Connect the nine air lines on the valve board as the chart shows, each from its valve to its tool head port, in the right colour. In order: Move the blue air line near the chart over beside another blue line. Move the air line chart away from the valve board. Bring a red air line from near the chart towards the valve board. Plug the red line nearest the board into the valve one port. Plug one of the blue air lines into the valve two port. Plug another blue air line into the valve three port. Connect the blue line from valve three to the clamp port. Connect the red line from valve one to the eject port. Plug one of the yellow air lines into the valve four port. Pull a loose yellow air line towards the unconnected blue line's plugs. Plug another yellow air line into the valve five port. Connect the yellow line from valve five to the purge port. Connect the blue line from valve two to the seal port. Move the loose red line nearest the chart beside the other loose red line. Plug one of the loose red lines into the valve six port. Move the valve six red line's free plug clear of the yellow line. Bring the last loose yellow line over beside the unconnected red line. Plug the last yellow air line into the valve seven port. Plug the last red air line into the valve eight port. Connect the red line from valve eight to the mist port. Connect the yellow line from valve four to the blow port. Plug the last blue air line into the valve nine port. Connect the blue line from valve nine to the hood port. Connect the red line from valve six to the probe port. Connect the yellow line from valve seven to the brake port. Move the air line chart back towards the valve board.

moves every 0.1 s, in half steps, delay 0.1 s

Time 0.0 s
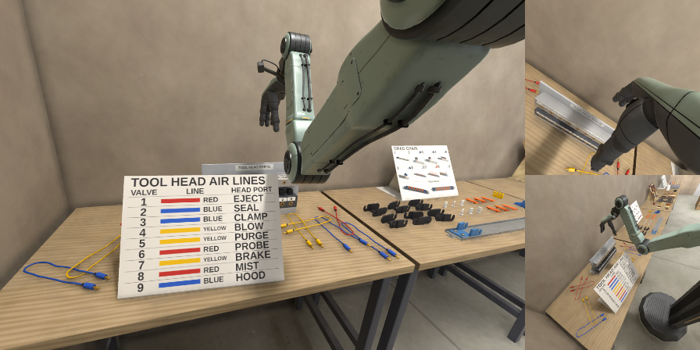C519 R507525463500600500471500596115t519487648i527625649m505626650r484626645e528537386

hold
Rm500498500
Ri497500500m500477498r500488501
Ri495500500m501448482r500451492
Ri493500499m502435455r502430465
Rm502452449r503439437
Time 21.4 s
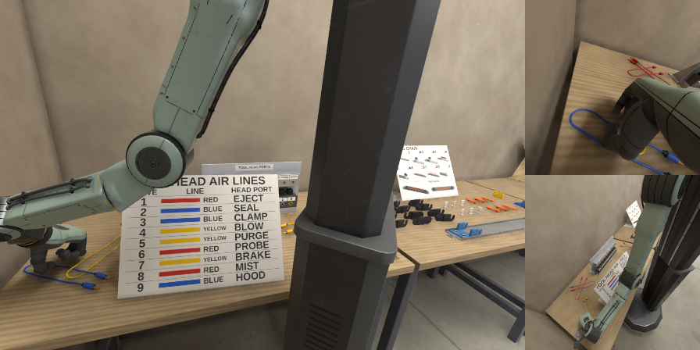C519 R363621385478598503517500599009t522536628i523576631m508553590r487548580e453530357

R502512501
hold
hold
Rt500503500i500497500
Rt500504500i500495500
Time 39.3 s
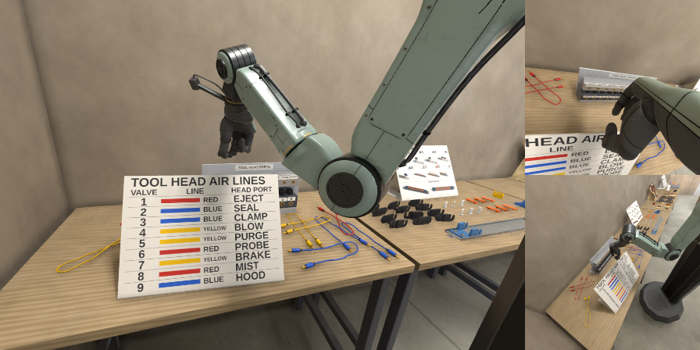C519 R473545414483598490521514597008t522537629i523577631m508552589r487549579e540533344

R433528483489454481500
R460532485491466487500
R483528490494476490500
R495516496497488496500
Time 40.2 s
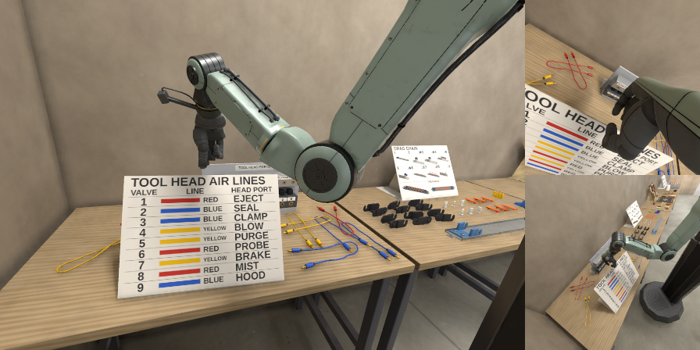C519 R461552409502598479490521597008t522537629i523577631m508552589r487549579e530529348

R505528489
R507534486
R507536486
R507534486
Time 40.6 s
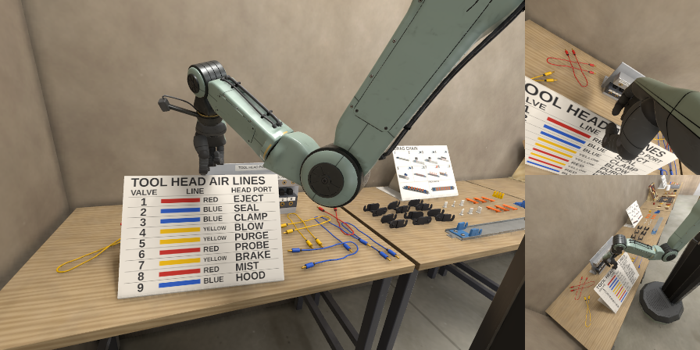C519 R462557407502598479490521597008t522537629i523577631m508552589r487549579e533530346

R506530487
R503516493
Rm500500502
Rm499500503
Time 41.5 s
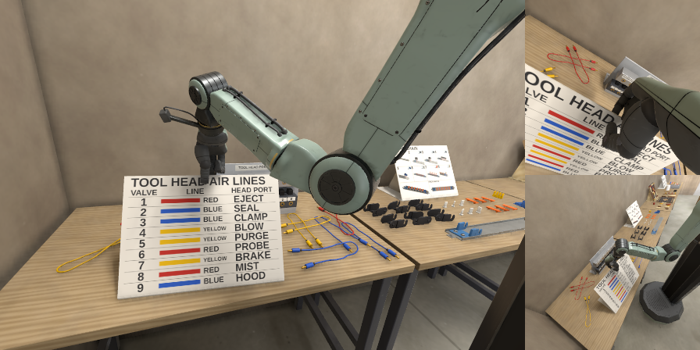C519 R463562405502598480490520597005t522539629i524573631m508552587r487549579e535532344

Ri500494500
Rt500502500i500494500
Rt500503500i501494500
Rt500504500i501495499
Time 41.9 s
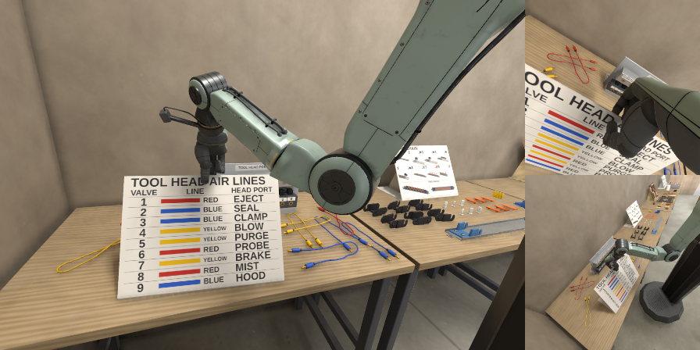C519 R463562405502598480490520597000t522541629i525566631m508552587r487549579e535532344

Rt500504500
Rt500504500i500499499
Rt500502498i500497498m500501502
Rt501506496i501493496m500500499r500500498
Rt501509494i502489493m500500497r500500496
Rt501511495i502489494m500500497
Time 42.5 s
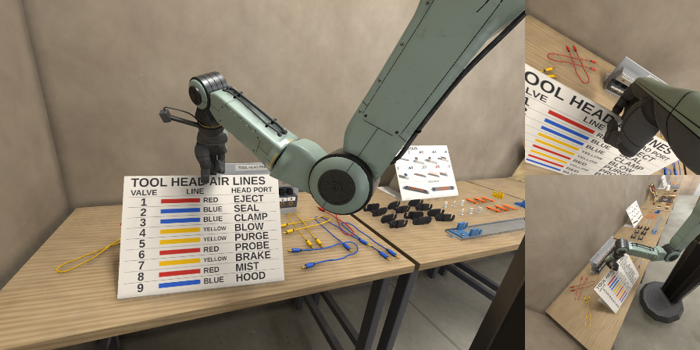C519 R463562405502598480490521597000t522544629i525564631m508553586r487549579e535532344

R501508494t502511495m500500496r500500497
R502502486504500500500m500500496r500500497
R505494476510500503500r499500497
R510484465516500503500m500500496r499500497
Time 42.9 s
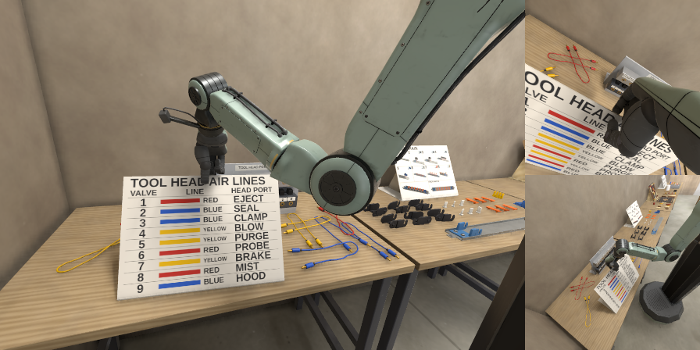C519 R463562404502598480490520598000t522545628i525563631m508553582r487549574e536532343

R512478457520500505500r500501497
R511476450522500506500
R513474446522498504500m500501498r500501497
R511468450521498503500
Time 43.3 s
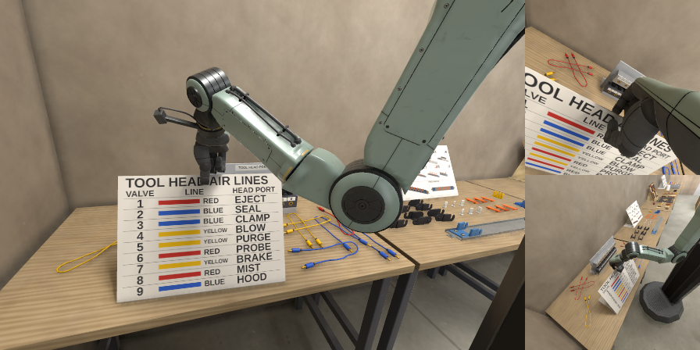C519 R465558396499600494490506599000t522544628i525563631m508553578r487550571e543535335

R507462454518500504500
R495466451512500503500r500502498
R481472442506498501500
R469476432
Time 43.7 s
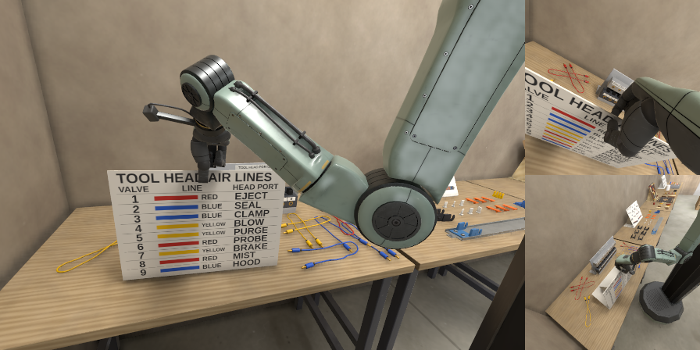C519 R466551385496600507490492599000t522545628i525562631m508554576r486551568e548537329

R458476426500498500500
R441482434498496499500
R426490446498496499500
R416496457
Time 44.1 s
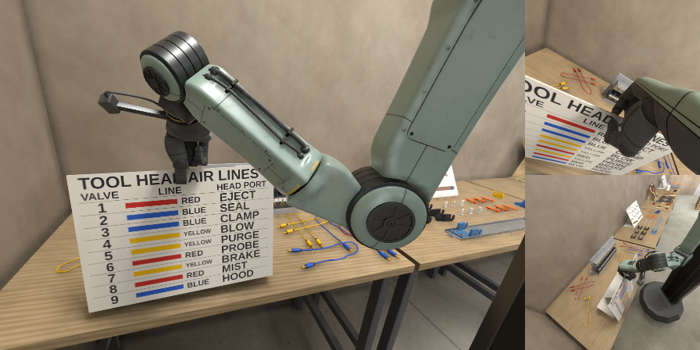C519 R456547370496600509488491599000t522545628i525562631m508554576r486552567e541535327

R413498460497496501500
R410498461499494502500
R412498462
R412498462499496502500
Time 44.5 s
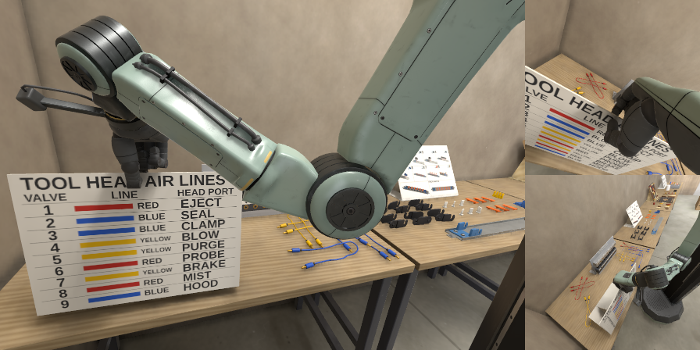C519 R437547361496600508485491598000t522545628i525562631m508554576r486552567e525530325

R414502463499494502500
R421514466
R431526469499496502500
R449530477
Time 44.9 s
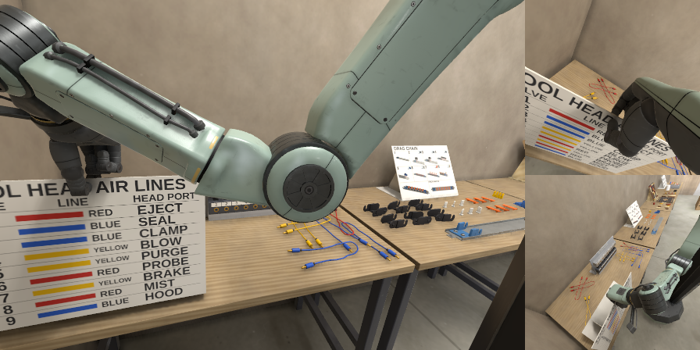C519 R418548353496600508482491598000t522545628i525562631m508554576r486552567e511523322

R468530489499498502500
R480528508495498502500
R488530525489498499500
R487534540485500495500
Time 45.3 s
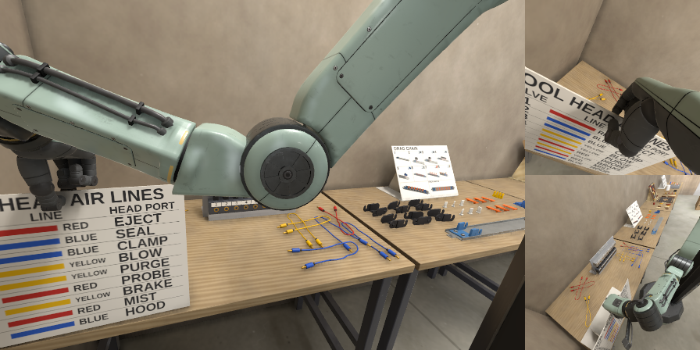C519 R409554350496600507481493598000t522546627i525563631m508554576r486552567e505519322

R485536550481500493500
R486534553481500493500
R488534548481498493500
R489534541483498494500
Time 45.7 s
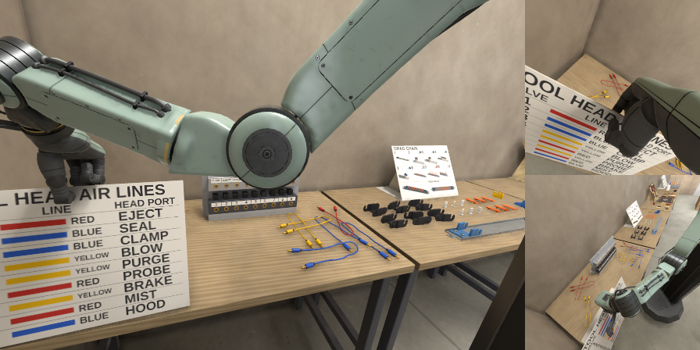C519 R406557360499600494481506598000t522546626i525563631m508554576r486552567e500515329

R492534536485500495500
R495532529487500494500
R498528523491500496500t502508498i502489494
R501524512
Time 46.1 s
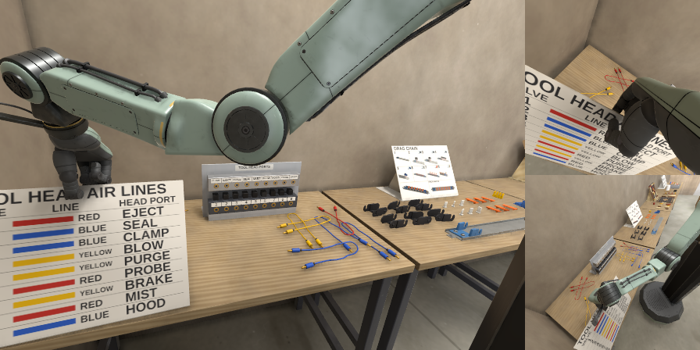C519 R403560368503598481481519596000t522546626i525563631m508554576r486552567e495510336

R504518500
hold
hold
R503504499500500500500t502507497i501491494
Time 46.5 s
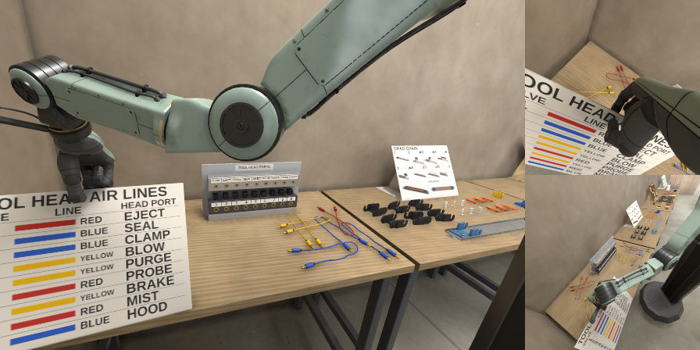C519 R403563370504598480481521596000t522546628i527563631m508554576r486552567e495509337

Rt501502499i500497498
Rt500499500i499500500
Ri499501500
Rt500499500i500501500
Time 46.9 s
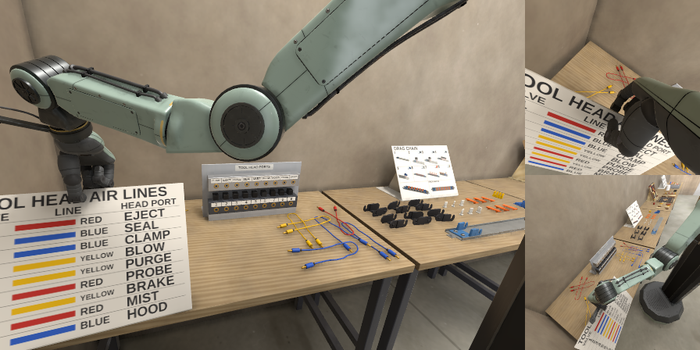C519 R403563370504598479481521596000t522545627i527564632m508554576r486552567e495510337

Rt500498500i500501500
Rt500496500i500503500
R500502500t500493500i499509499m500499504r500498504
Rt500491501i498511499m500497507r500497507
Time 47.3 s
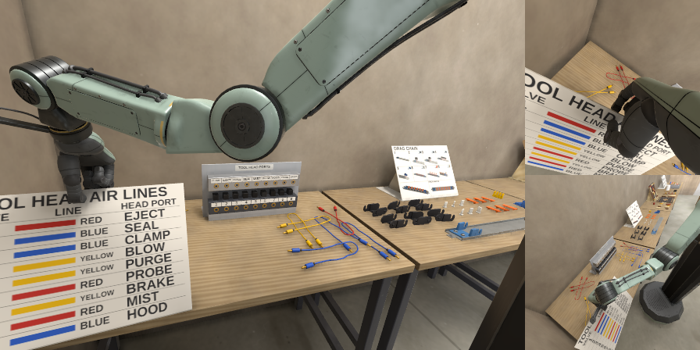C519 R403563370504598480481521596000t522543628i527566632m508554576r486552567e495510337

Rt500494501m500499512r500497509
Ri498504500m500500512r500498507
Rt500501501m500501511r500500505
R502508501t500501500i499500500m499501509r500500503
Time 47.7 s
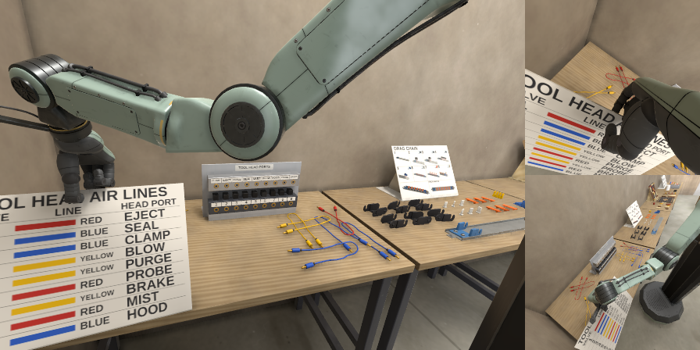C519 R403562370504598480481520596010t522535628i525576631m508551584r486548576e495509337

R499498506m499502510r500500502
R497484512m499503510
R495474515m500503507r500500501
R495466515m500501502
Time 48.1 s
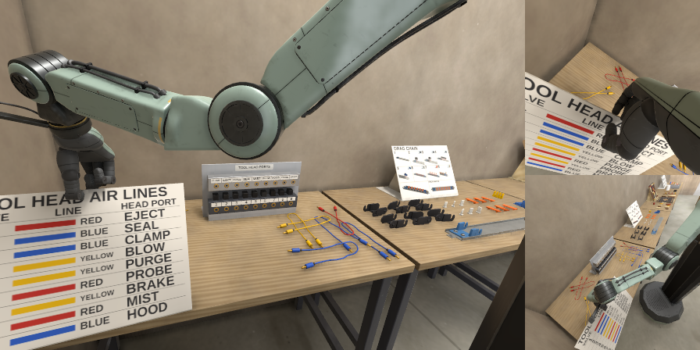C519 R403560371505598480481521596009t522536628i524576631m507552594r486548579e494509338

R497464512m500498497
R497466510m500497496
R498480508m500498496
hold
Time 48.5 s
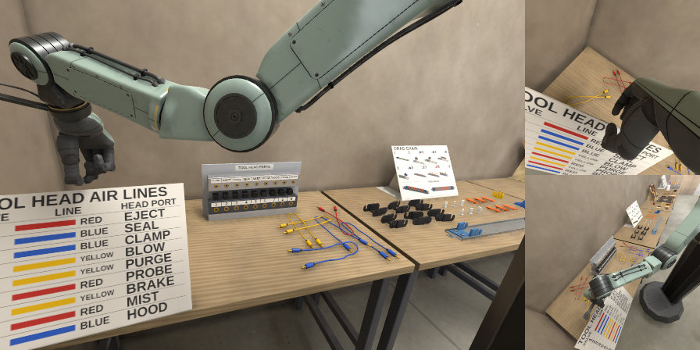C519 R402553373504598480481521596009t522536628i524576631m508552594r486548580e492507340

Rm500500498
Rm500501498
hold
Rm500501499
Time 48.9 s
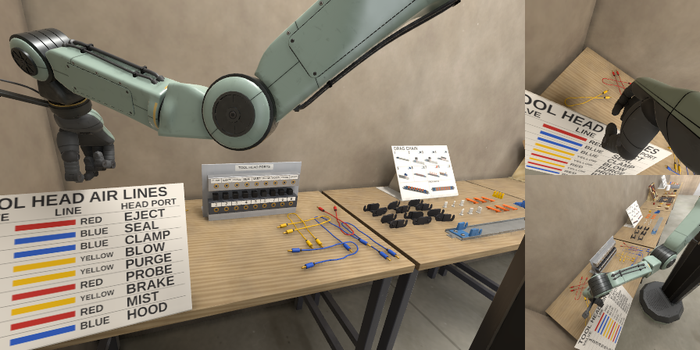C519 R402552374504598480481521596009t522536628i524576631m508552591r486548580e492506340

hold
R500500500
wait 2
R508494515500496500500
R515492534500492500500
R526502557499490502500
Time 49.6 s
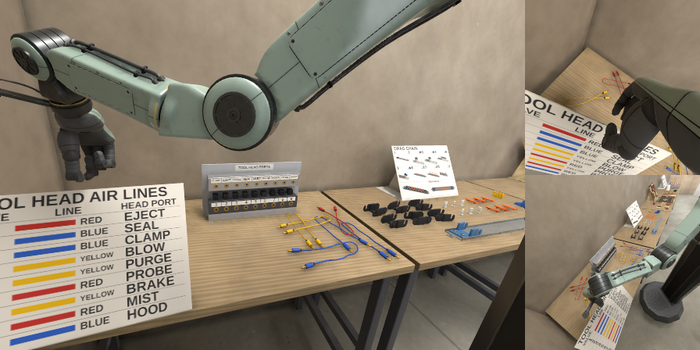C519 R403552375504598480480521596009t522536628i524576631m508552590r486548580e493507340

R535516575499486502500
R545532582500482500500
R548544581503482499500
R550554566503484499500
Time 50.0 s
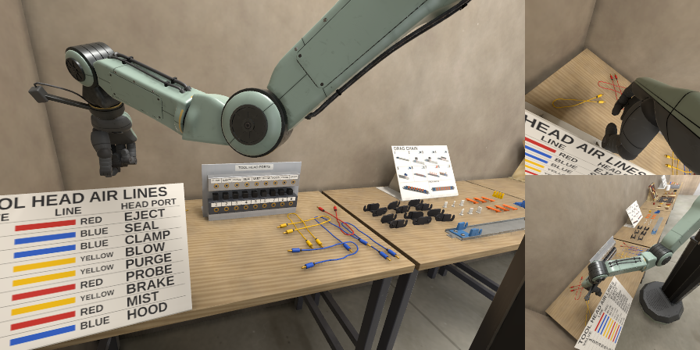C519 R410555390506598480470521593009t522536628i524576631m508552590r486548580e499511347

R548552548502484501500
R539542530501488503500
R529528518501492503500
R514514507
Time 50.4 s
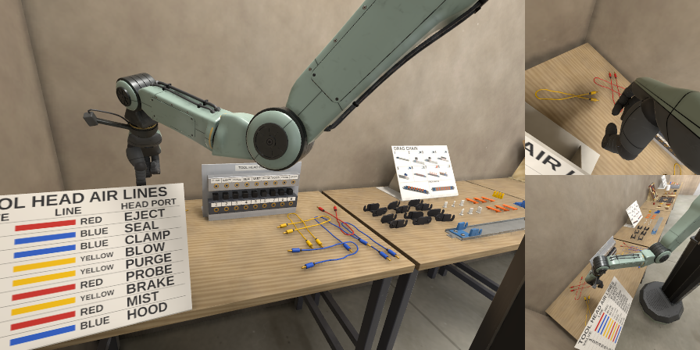C519 R420566402508598482459520589009t522536628i524576631m508552590r486548580e509517351

hold
R500502500
hold
hold
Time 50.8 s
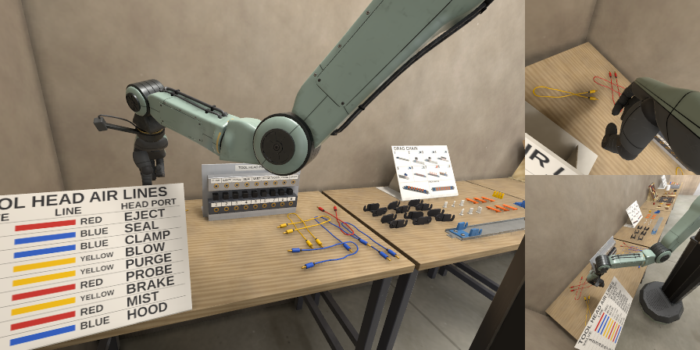C519 R422568403508598482457520588009t522536628i524576631m508552590r486548580e511519351

hold
B502500500
B510500500
B521500500
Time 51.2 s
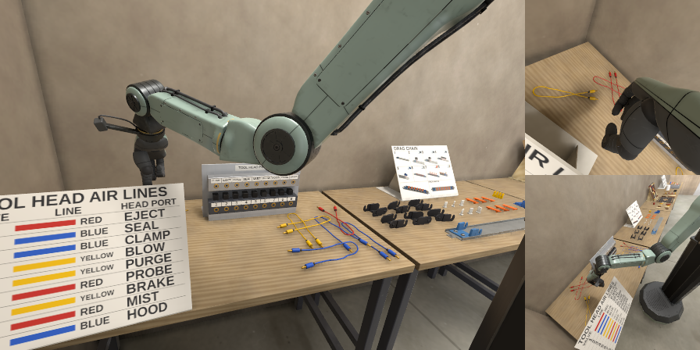C519 R422568403508598482457520588009t522536628i524576631m508552590r486548580e511519351

B532500500
B541500500
B548500499
B553500499
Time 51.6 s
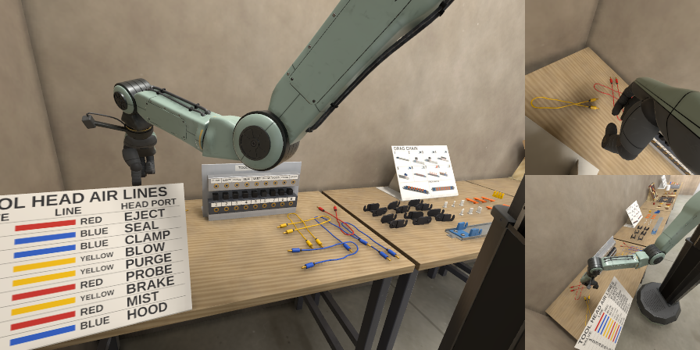C519 R410568409508598482457519588009t522536628i524576631m508552590r486548580e499519357

B556500500
B556500500
B554500500
B549500500
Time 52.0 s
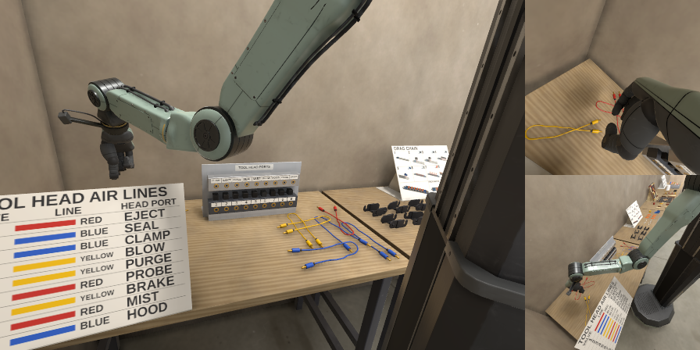C519 R388568420508598482458520588009t522536628i524576631m508552590r486548580e477519368

B543500500
B534500499
B524500499
B512500500
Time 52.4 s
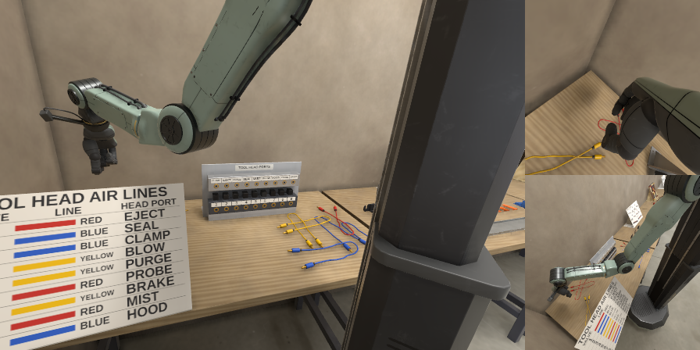C519 R371568429508598482458520588009t522536628i524576631m508552590r486548580e460519377

hold
hold
hold
hold
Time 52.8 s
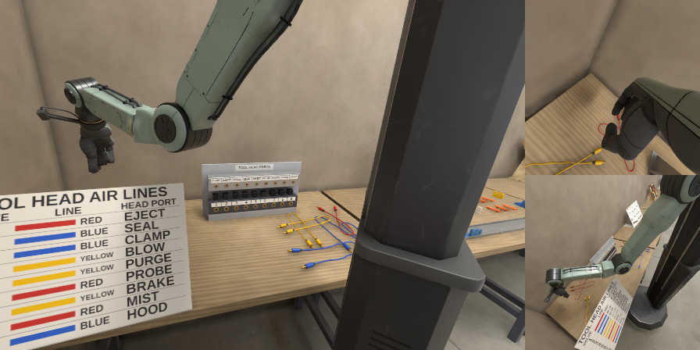C519 R369568430508598482458520588009t522536628i524576631m508552590r486548580e457519378

hold
hold
hold
hold
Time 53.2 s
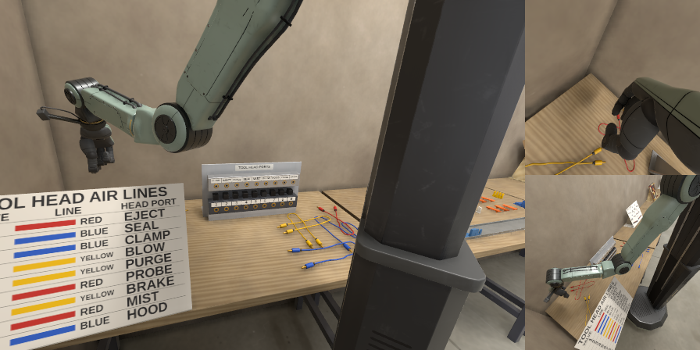C519 R368568430508598482458520588009t522536628i524576631m508552590r486548580e457519378

R508514506502498501500
R515534514504494502500
R525554523504488502500
R533568529506486505500
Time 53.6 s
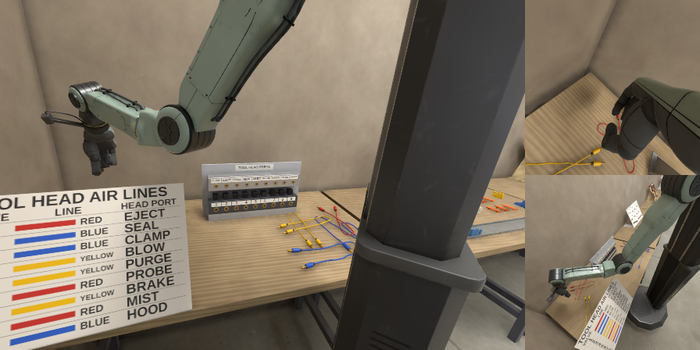C519 R370572432508598484456518588009t522536628i524576631m508552590r486548580e459520378

R540580532508484506500
R543588534508482506500
R544590537510482507500
R545592535511484510500
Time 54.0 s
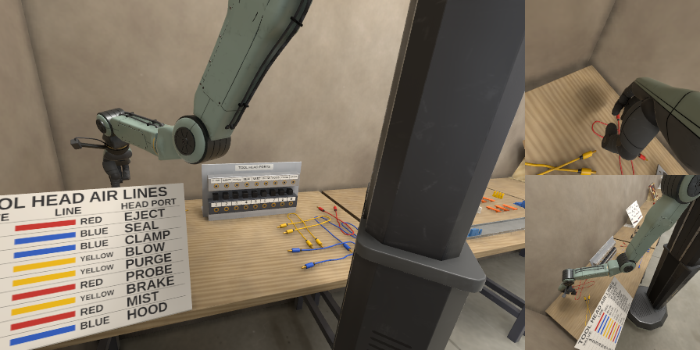C519 R378589439507599489444513582009t522536628i524576631m508552590r486548580e468525378

R542586529511484510500
R533576523510484507500
R522558515508488506500
R512540508506492505500
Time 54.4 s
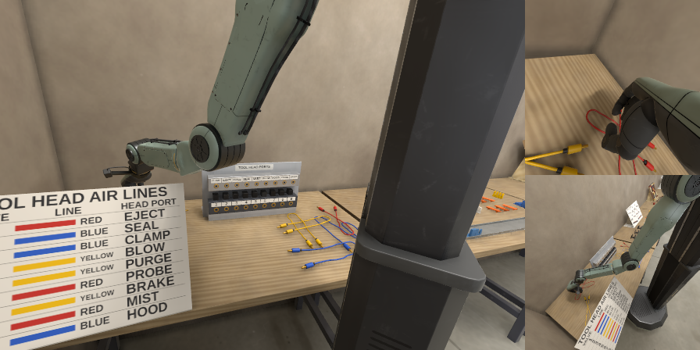C519 R387607446502600497434504575009t522536628i524576631m508552590r486548580e476528378

R505522503
hold
hold
hold
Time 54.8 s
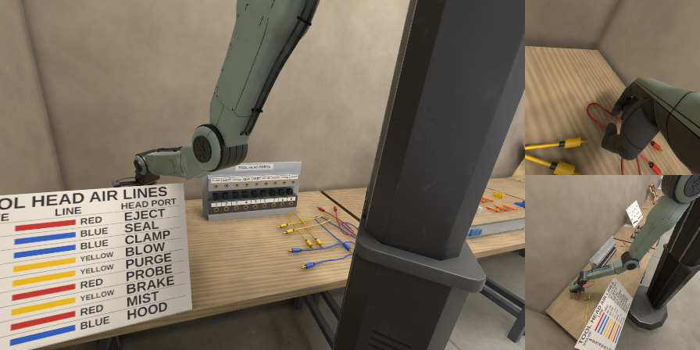C519 R388613447500600500431501572009t522536628i524576631m508552590r486548580e477528378

hold
hold
R497500501
hold
hold
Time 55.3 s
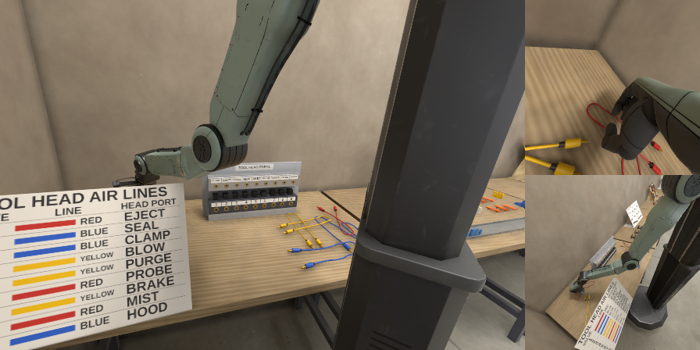C519 R388613447500600500431500573009t522536628i524576631m508552590r486548580e477528378

hold
R504516502
R505530503502498501500
R505534503
R504532502
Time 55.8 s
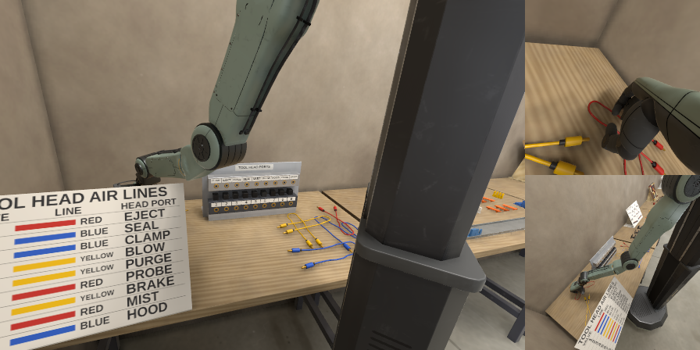C519 R389616447500600500431500572009t522536628i524576631m508552590r486548580e476528379

R502528501
R501522498
hold
R500502500
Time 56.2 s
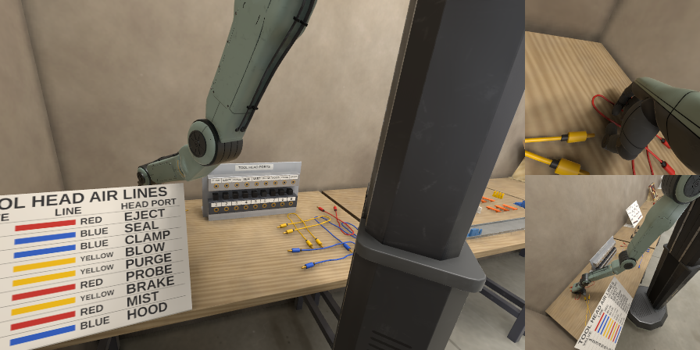C519 R389623448500600500431500572009t522536628i524576631m508552590r486548580e473526381

hold
hold
Rt500503500i500497500
Rt500504500i500495500
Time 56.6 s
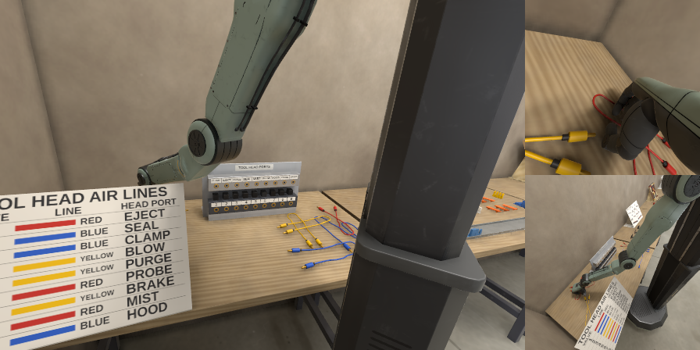C519 R389623448500600501431499572009t522536628i524576630m508552590r486548580e473526381

Rt500504500
Ri501495500
Ri501495500
Rt500502500
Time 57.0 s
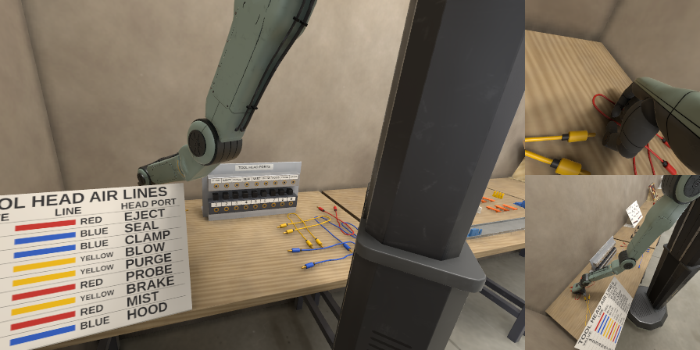C519 R389623448500600501431499572003t522540628i524571630m508552590r486548580e473526381

Rt500503500i500496500
Rt500504500i500496500
Rt500504500i500496500
Rt500504500i500496500
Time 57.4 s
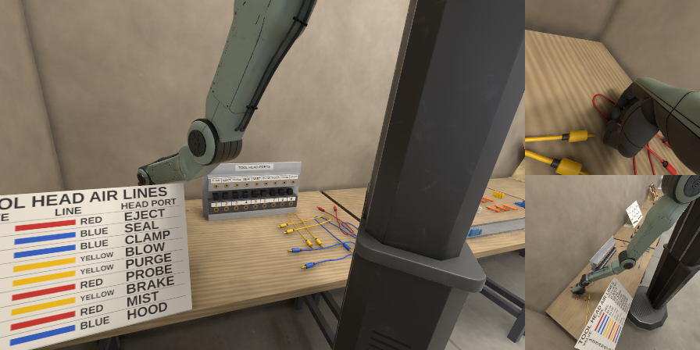C519 R389623448500600500431500572000t522543629i525566630m508552590r486548580e473526381

Rt500504500i501496500
Rt500504500i501496500
Rt500505500i501495499
Rt500502499i500498499m500500499
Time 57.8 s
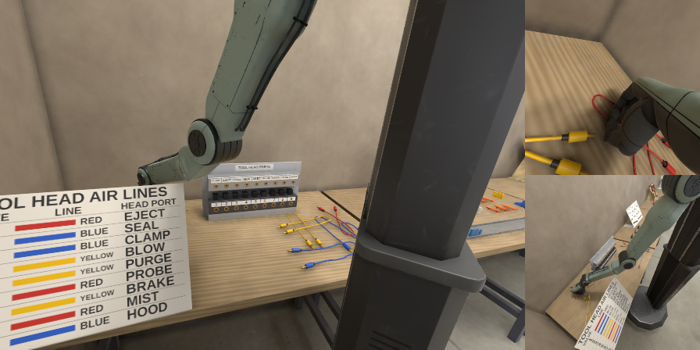C519 R389623448500600501431499572000t523546630i525564631m508552590r486548580e473526382

Rt500506497i500495497m500500497r500500498
Rt501509495i501492495m500499496r500500496
R500500500t501509495m500500496
R500494500m500500496r500500496
R499484502m500500496r500500497
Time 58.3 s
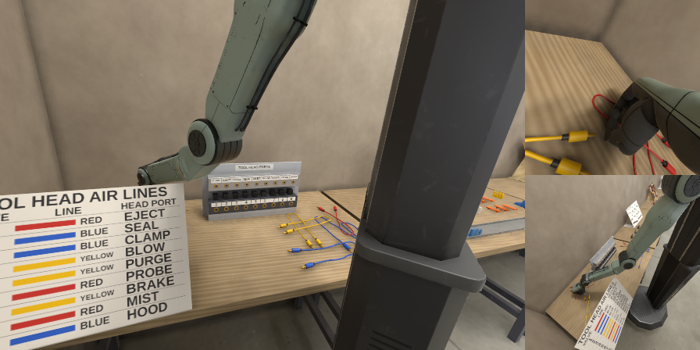C519 R389623448500600500431500572000t523547629i525563631m508552586r486548576e473526381

R499476502m500500496r500500497
R500472500m500500496r500501497
R501468498m500500496r500501497
R500468500m500500496r500501497
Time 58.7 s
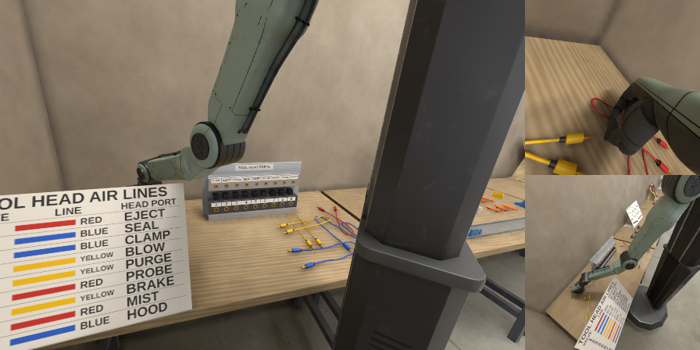C519 R389618448500600501431500572000t523547629i525563631m508552581r486549573e476528380

R500472500r500501497
R500480500m500501498r500501497
R500490500m500501498r500501498
Rm500502498r500502499
